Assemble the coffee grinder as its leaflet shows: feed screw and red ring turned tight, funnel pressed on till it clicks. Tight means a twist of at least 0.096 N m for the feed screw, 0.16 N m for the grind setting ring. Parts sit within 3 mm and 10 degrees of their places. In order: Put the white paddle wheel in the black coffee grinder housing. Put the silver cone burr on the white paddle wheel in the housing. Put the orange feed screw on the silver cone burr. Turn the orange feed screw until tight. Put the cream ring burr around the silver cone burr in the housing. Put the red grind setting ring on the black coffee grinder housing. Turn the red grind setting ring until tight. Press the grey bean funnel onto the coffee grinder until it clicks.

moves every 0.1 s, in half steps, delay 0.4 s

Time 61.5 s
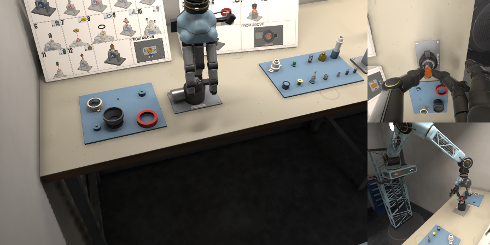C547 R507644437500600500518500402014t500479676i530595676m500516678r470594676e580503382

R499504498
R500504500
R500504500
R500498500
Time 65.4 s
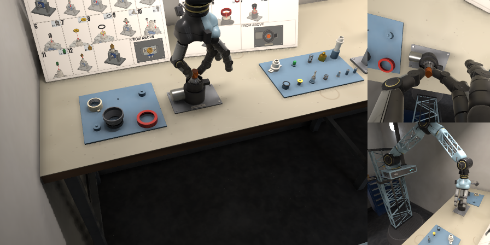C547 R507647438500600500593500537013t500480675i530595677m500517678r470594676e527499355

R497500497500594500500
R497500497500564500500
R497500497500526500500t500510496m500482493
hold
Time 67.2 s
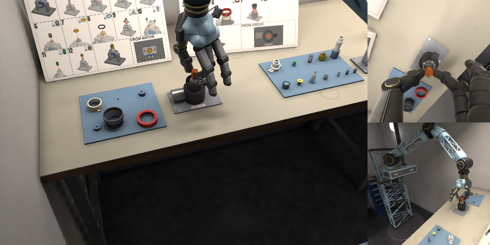C547 R506646437500600500572500431017t500479675i530595677m500519679r470594676e513506346

R500500500500400500500i500517490m500504500
R500498500500402500500i500516489m500501500r500516489
R500498500500402500500t500499500i500513490r500512491
R502500499500400500500i500510492m500499500r500509493
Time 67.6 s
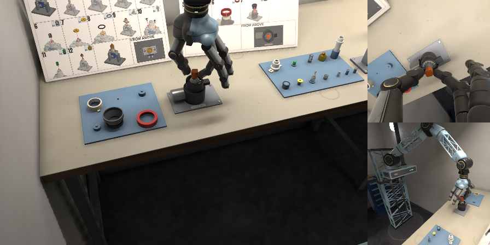C547 R506647437500600500598500481023t500476676i530598675m500522678r470598674e520502350

R500500500498398501500
R500498500498396501500i500502498r500502498
R500498500500396500500
R502500499500396500500
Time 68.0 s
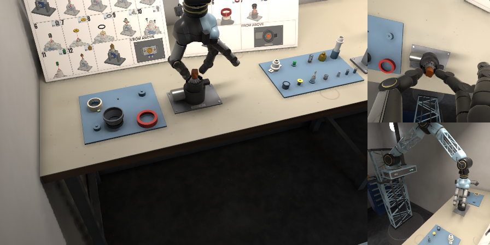C547 R506647437500600500586500551029t500473676i530619662m500526678r470620661e528498355

R502500499500398500500r500503497
R501500502500398500500
R501500502500396500500
R500500500498396501500
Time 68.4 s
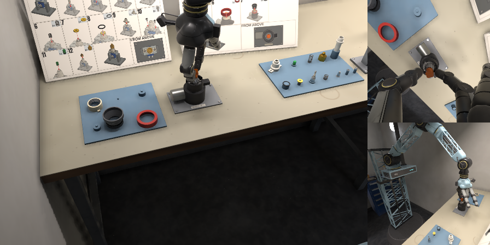C547 R506646437500600500526500597029t500473676i530624658m500525678r470623659e537496360

R500498500497398500500r500504496
R500498500500398500500
R500500500500396500500
R500500500500396500500r500503497
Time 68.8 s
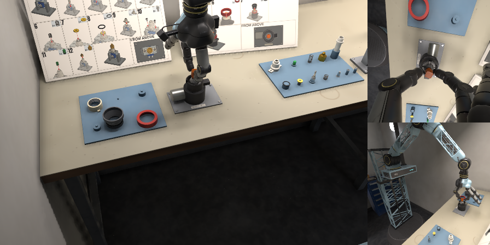C547 R506647437500600501452500588029t500473676i530624657m500525678r470622660e547495365

R500500500500398500500
R500502500500398500500r500503497
R500502500500396500500
R501500502500398500500
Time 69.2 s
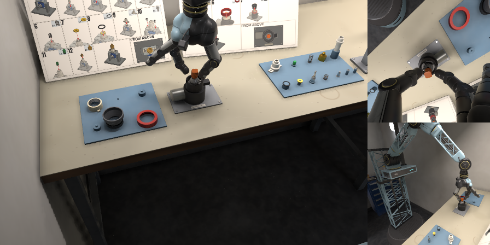C547 R506646437500600500404500530029t500473676i530624657m500525678r470622660e556496371

R500498500500400500500r500503497
R500500500499402498500
R500502500499402498500
R500500500500402500500r500503497
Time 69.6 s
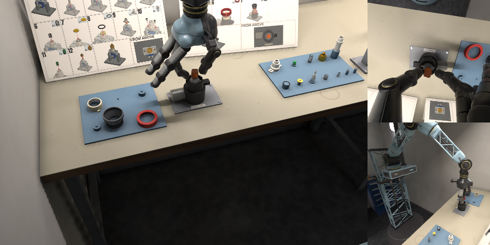C547 R506647437500600500411500455029t500473676i530624657m500525678r470621660e565498376

R500500500498404501500
R500500500500420500500r500503497
R498500501500456500500r500503497
R499500498r500506495
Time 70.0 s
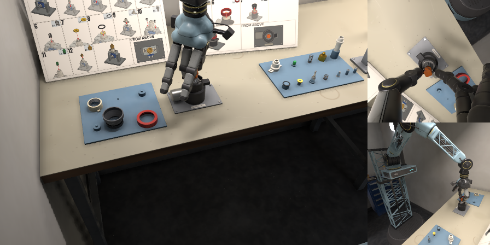C547 R506647437501600500464500407029t500473676i530624657m500525678r470620661e574502380

hold
Rr500507493
Rr500503497
Rt500501500
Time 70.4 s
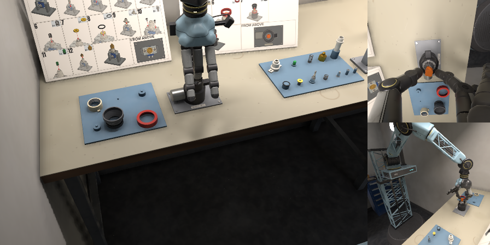C547 R506647437500600500519500402029t500473676i530624657m500525678r470618663e580506383

R500500500500502500500t500504500m500496500
R500500500500506500500t500507500m500493500
R500500500500514500500t500510500m500490500
R500498500500522500500t500501500m500498500
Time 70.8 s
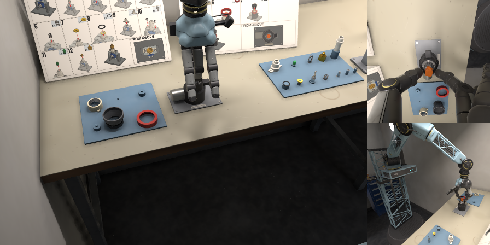C547 R506646437500600500519500402029t500473676i530624657m500525678r470622659e580506383

R500500500500548500500t500504499i500497502m500494498r500501499
R500500500500578500500t500508497i500493506m500487495r500498502
R500500500500594500500t500511495i500492506m500484493r500494505
R500498500500596500500i500492506m500486494r500492506
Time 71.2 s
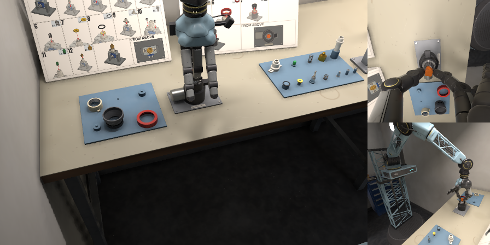C547 R506647437500600500514500401017t500479676i530624657m500519678r470621660e580506383

R502498499500598500500t500512496i500492506m500485495r500492506
R502498499500600500500i500492505m500486495r500494505
R502498499500600500500i500492505r500494504
R502498499500600500500i500492505r500496502
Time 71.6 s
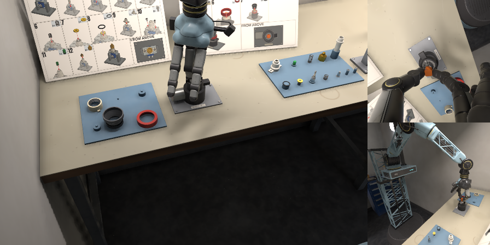C547 R506647438500600500465500406014t500479676i530619662m500516677r470619662e574503380

R500498497500602500500i500492505
R500498497500602500500i500492505
R499498496500602500500i500491504
R499498496500602500500
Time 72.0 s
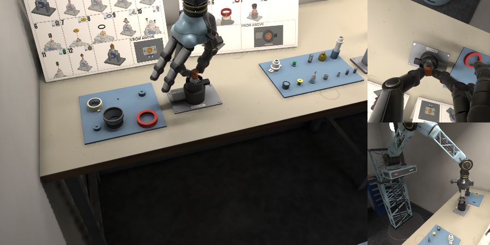C547 R506647438500600500411500454013t500480676i530609669m500516677r470610669e566499376

R497498497500604500500
R497500497500606500500
R497498497500608500500
R496498495500608500500
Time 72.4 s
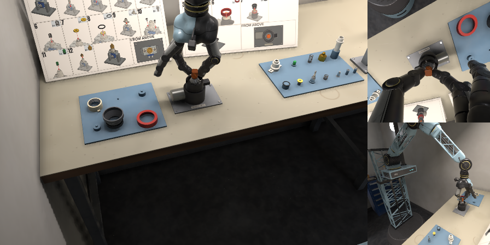C547 R507647438499600500404500527013t500480676i530599674m500516677r470602674e557497371

R495500497500606500500
R495498497500606500500
R494498500500606500500
R494500500500604500500
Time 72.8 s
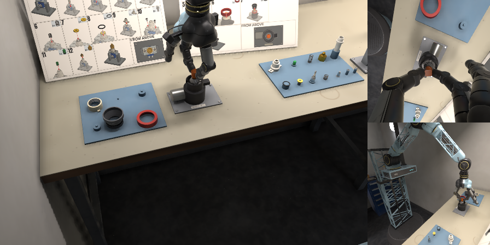C547 R507647438500600500451500587013t500480676i530595676m500516677r470602674e548496366

R494500500500602500500
R494500500500602500500
R496500501500602500500
R496498501502600499500
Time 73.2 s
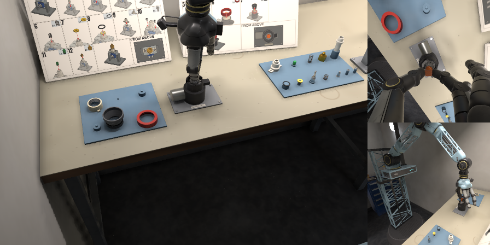C547 R507647438500600500527500596013t500480676i530595676m500517677r470602674e538496361

R496498501502600499500
R497500503500600500500
R497500503500598500500
R497500503500596500500
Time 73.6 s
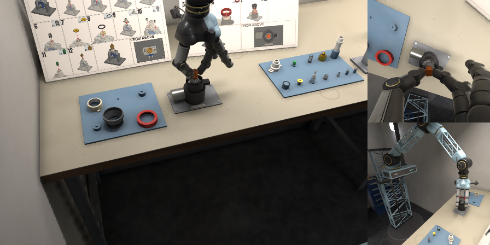C547 R507647437500600499586501551013t500480676i530595676m500517678r470602674e529498356

R500500503500596500500
R500500503500580500500
R501500502502542499500
hold
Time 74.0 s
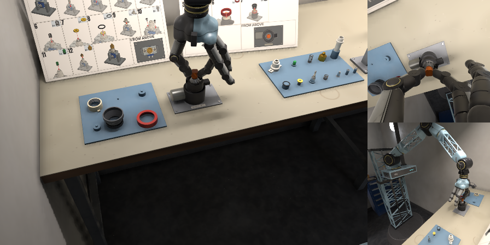C547 R507647437500600500598500481013t500481676i530595676m500517678r470602674e520502351

R501500502500500500500
hold
hold
R500500500500500500500
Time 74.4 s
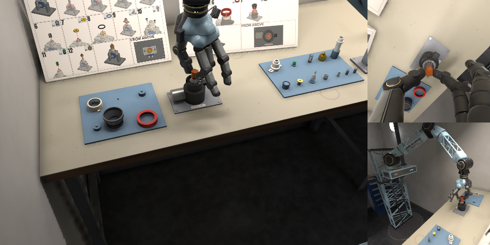C547 R506647437500600500574500433013t500481676i530595676m500518678r470602674e514505347

hold
hold
hold
R500500500500500500500
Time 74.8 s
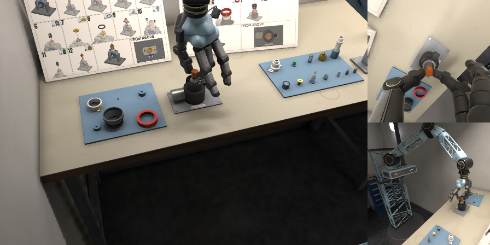C547 R506647437500600500574500432013t500481676i530595676m500518678r470602674e514505347

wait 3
R501500502500502500500t500508497i500500501m500488495r500505497
Rt500503499i500500501m500496499r500502499
R503500500500504500500t500499500i500499500m500501500r500501500
R503500500500500500500i500499500r500499500
R503500500500472500500t500499500i500500499
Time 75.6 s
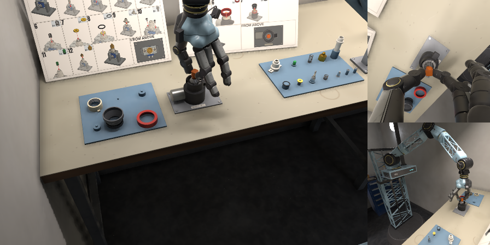C547 R506647437500600500573500432013t500481676i530595676m500518678r470602674e514506347

R501500502500438500500t500499500m500501500r500498502
R501500502501414502500t500497500i500506497m500503500r500501500
R501498502501404502500t500493500i500513494m500506500r500508495
R500498500500402500500t500494500i500515492r500514491
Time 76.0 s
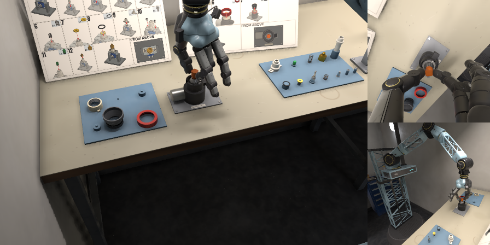C547 R506647437500600500574500432017t500479676i530594676m500519678r470601674e514506347

R500498500500400500500t500496500i500519488m500503500r500517487
R500500500500400500500i500517488r500515489
R500498500500402500500i500513491r500508494
R502500499498400501500i500507495r500505496
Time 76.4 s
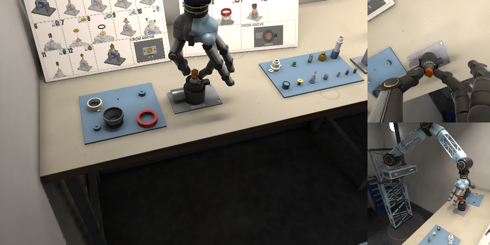C547 R507647438500600500599500489025t500475676i530603672m500523678r470605672e520502351

R500498500498398501500r500505496
R501498502500398500500i500501499r500505495
R500500500500396500500
R502500499500396500500i500502498r500504496
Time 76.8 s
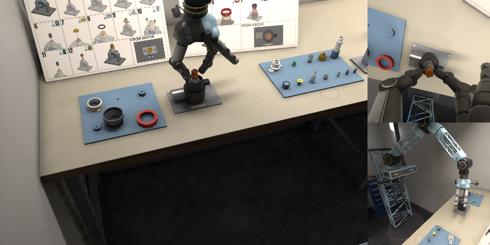C547 R506647437500600500581500559029t500473676i530623659m500525678r470619662e529498355

R501500502498396501500
R501498502498398501500r500505496
R501500502500398500500i500503497r500505496
R500500500500396500500
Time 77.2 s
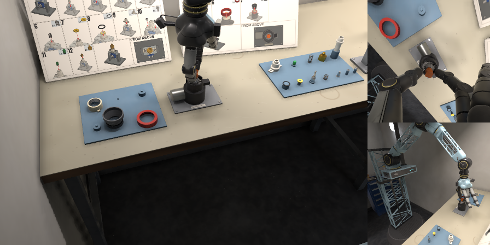C547 R506647437500600500517500599029t500473676i530623659m500525678r470620661e538496361

R502500499500396500500
R503500500500398500500
R501500502500398500500
R500500500500396500500
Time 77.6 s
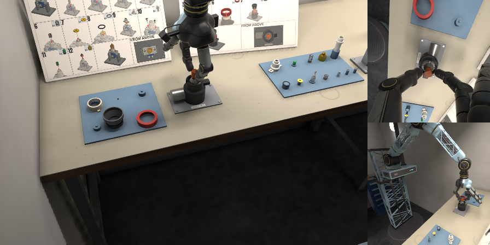C547 R506647438500600500444500583029t500473676i530623659m500525678r470624658e548495366

R500500500500396500500
R502500499499398498500
R500500500499400498500
R498500501498402501500
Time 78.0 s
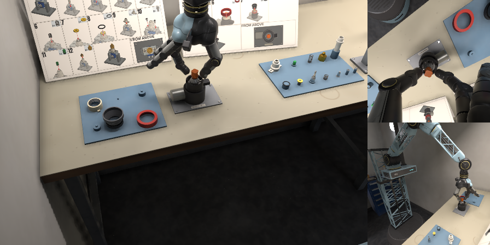C547 R506647438500600501402500521029t500473676i530622659m500525678r470624658e557496371

R501500502498402501500
R503500500500402500500
R500500500500402500500
R500500500500402500500
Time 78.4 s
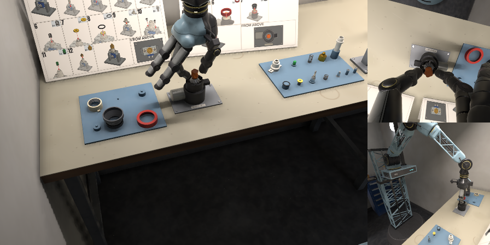C547 R506647438500600500414500448029t500473676i530622659m500525678r470624658e566499376

R501502502500404500500
R500500500500416500500
R499500498500452500500
hold
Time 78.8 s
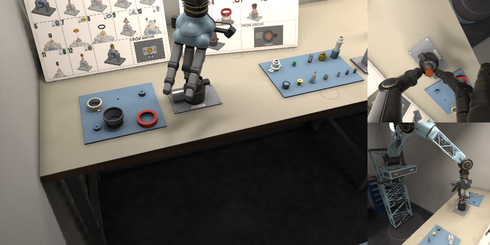C547 R506647438500600500471500404029t500473676i530622659m500525678r470624658e575503381

hold
hold
R500500500500504500500t500503500i500502498m500497500
R500500500500508500500t500506500m500494500
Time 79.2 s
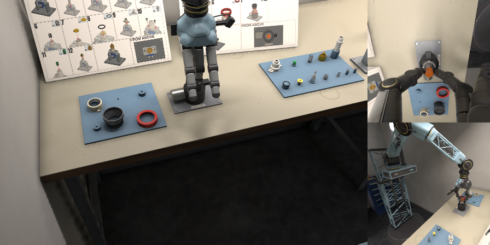C547 R506647438500600500519500402029t500473676i530622659m500525678r470623658e581506384

R500498500500514500500t500509500m500491500
R500498500500526500500t500504500i500503497m500497500
R500500500500554500500t500503499i500502498m500495498r500500499
R500500500500582500500t500506497i500499501m500489495r500497503
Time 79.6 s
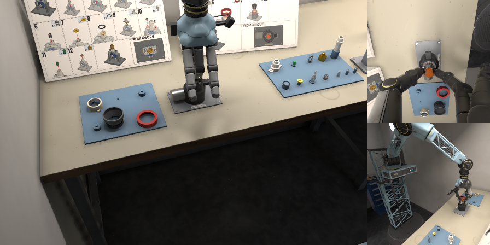C547 R506647438500600500517500401027t500474676i530622660m500524678r470623658e581506384

R499500498500596500500t500510496i500496504m500483493r500493505
R500498500500598500500i500493505r500492506
R500498500501598502500t500510496i500492506m500484494r500492506
R500498500501598502500i500492506r500492505
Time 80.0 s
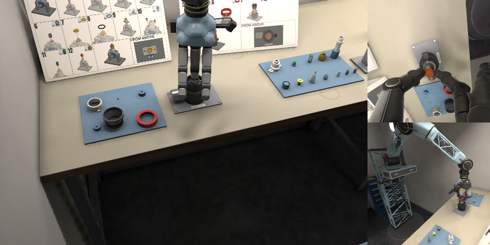C547 R507647438500600500487500401016t500479676i530620661m500519678r470622660e578505382

R499498498500600500500i500492505r500492505
R499498498500602500500i500494504r500492505
R500498500500602500500r500492505
R500498500500602500500i500495502r500492505
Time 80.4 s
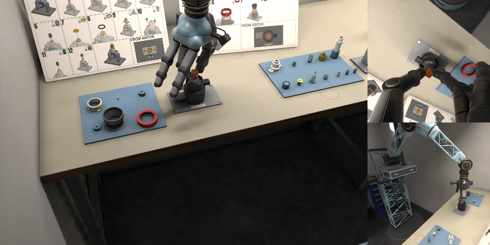C547 R507647438500600500425500434014t500480675i530613667m500518677r470613667e570501378

R497498500500602500500i500497502
R497498500500602500500i500497502r500497501
R497498500500604500500i500496502r500499500
R497498500500606500500t500511496i500499500r500499500
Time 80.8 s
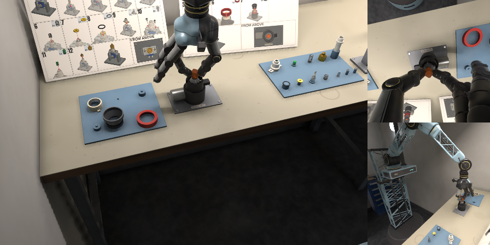C547 R507647438499600500400499503014t500480675i530606671m500518677r470603673e562497374

R497498500500606500500i500499500r500497501
R498498501500606500500i500498501
R498498501500606500500
R498498501500606500500
